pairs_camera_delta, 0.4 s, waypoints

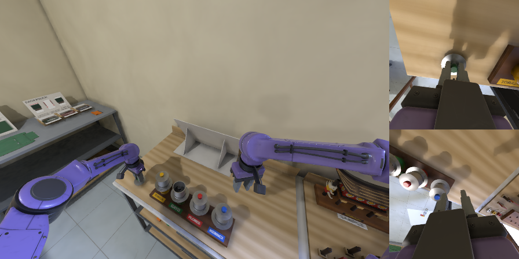R 176 216 509, 0 81 58, 98 -11 14, 32. L -314 276 762, 0 81 58, 86 30 -41, 18. Base. Camera 713, 0 -81 -58

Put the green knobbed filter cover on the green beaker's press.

R: position x=+0 y=+0 z=+0 | L: position x=+22 y=-95 z=-83 grip=-11 | base forward=+0 left=+0 turn_left=+0.0
